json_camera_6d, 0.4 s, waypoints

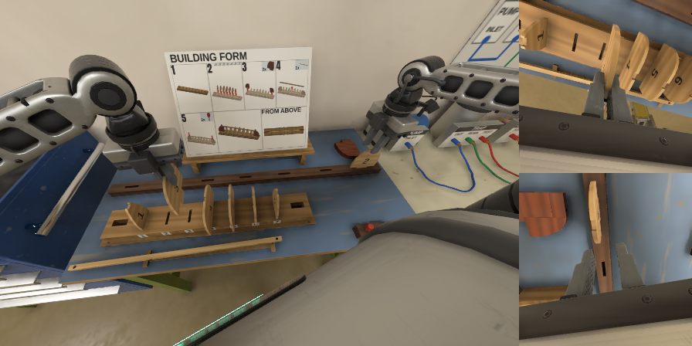R 349 -85 539, 0 62 78, 25 76 -60, 28. L -205 15 392, 0 62 78, 98 -16 12, 6. Base. Head -25 52. Camera 504, 0 -62 -78
{"right": {"position": [0.349, -0.085, 0.539], "rotation": [0.967, -0.195, 0.161, 0.253, 0.757, -0.603], "gripper": 0.028}, "left": {"position": [-0.205, 0.015, 0.392], "rotation": [-0.199, -0.768, 0.609, 0.980, -0.158, 0.121], "gripper": 0.006}, "base": [0.000, 0.000, 0.000], "head": [-0.439, 0.899]}

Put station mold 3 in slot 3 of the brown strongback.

{"right": {"position": [0.380, -0.074, 0.577], "rotation": [0.993, -0.088, 0.076, 0.116, 0.777, -0.619], "gripper": 0.028}, "left": {"position": [-0.205, 0.064, 0.432], "rotation": [-0.113, -0.779, 0.617, 0.994, -0.090, 0.067], "gripper": 0.000}, "base": [0.000, 0.000, 0.000], "head": [-0.438, 0.899]}
